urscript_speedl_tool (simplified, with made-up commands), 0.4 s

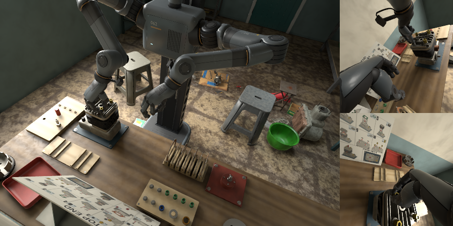R -233 632 604, 17 98 10, -84 20 -50, 4, tips 16 37 124, 24 55 124, 6 59 124, -13 42 57. L -10 589 569, 0 100 0, 86 0 50, 47, tips 17 -15 124, 26 -78 125, 6 -78 125, -13 -40 66. Base. Camera 832, 7 72 69, 100 -9 0

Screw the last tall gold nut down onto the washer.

right: speedl(in_tool([-0.002, 0.004, 0.000, 0.01, 0.46, 2.16]), a=5)
right: rq_move(255)
right: set_thumb([0.000, 0.000, 0.000])
right: set_index([0.000, 0.000, 0.000])
right: set_middle([0.000, 0.000, 0.000])
right: set_ring([0.000, 0.000, 0.000])
left: speedl(in_tool([0.000, 0.000, 0.000, 0.00, 0.00, 0.00]), a=5)
left: rq_move(129)
left: set_thumb([0.000, 0.000, 0.000])
left: set_index([0.000, 0.000, 0.000])
left: set_middle([0.000, 0.000, 0.000])
left: set_ring([0.000, 0.000, 0.000])
set_base([0.000, 0.000, 0.000])
